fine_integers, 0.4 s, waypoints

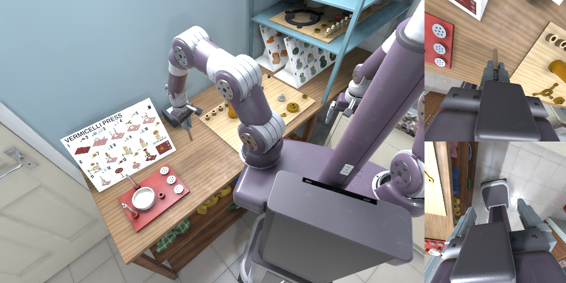R 370 -49 243, 0 0 -100, 0 -100 0, 94. L 196 569 179, 1 1 -100, 97 -24 1, 13. Base. Camera -340 94 948, 51 34 -79, 42 -90 -12
37028,-4912,24348,31399,-2,-45,9400,19554,56928,17879,24732,19341,221,1296,0,0,0

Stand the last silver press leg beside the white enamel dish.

36991,-4899,24367,31403,0,-31,9400,4709,57225,17835,22358,22167,59,614,6,5,-1
